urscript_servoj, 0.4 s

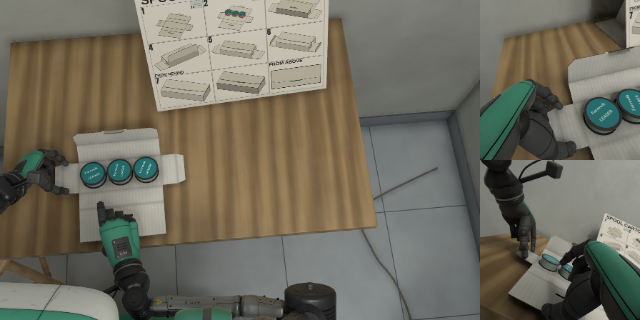R joints 30 39 -87 122 -52 -65 104, 372 28 53, 55 35 -76, 80 5 60, 46, tips 15 5 125, 15 89 126, 7 44 74, -10 40 66, -21 39 59. L joints 29 50 -46 109 35 -49 67, 498 129 30, -1 -47 -88, -99 -13 8, 38, tips 14 -9 124, 17 -79 126, 6 -45 63, -10 -43 56, -22 -42 51. Torso joints 240. Base. Camera 63 -249 1241, 35 -2 -94, -7 -100 0
servoj([0.5270, 0.6801, -1.5123, 2.1304, -0.9034, -1.1404, 1.8192]) # right
rq_move(133) # right
set_thumb([0.015, 0.005, 0.125]) # right
set_index([0.015, 0.089, 0.126]) # right
set_middle([0.007, 0.044, 0.074]) # right
set_ring([-0.010, 0.040, 0.066]) # right
set_little([-0.021, 0.039, 0.059]) # right
servoj([0.5125, 0.8668, -0.8017, 1.9093, 0.6102, -0.8560, 1.1705]) # left
rq_move(155) # left
set_thumb([0.014, -0.009, 0.124]) # left
set_index([0.017, -0.079, 0.126]) # left
set_middle([0.006, -0.045, 0.063]) # left
set_ring([-0.010, -0.043, 0.056]) # left
set_little([-0.022, -0.042, 0.051]) # left
set_torso([0.240])
set_base([0.000, 0.000, 0.0000])

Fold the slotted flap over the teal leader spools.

servoj([0.5309, 0.6592, -1.5021, 2.0641, -0.9229, -1.1048, 1.8568]) # right
rq_move(132) # right
set_middle([0.007, 0.044, 0.073]) # right
set_little([-0.021, 0.040, 0.059]) # right
servoj([0.5369, 0.8537, -0.8032, 1.8828, 0.6458, -0.8728, 1.1509]) # left
rq_move(195) # left
set_thumb([0.017, -0.037, 0.120]) # left
set_index([0.018, -0.053, 0.120]) # left
set_ring([-0.011, -0.044, 0.055]) # left
set_little([-0.021, -0.041, 0.051]) # left
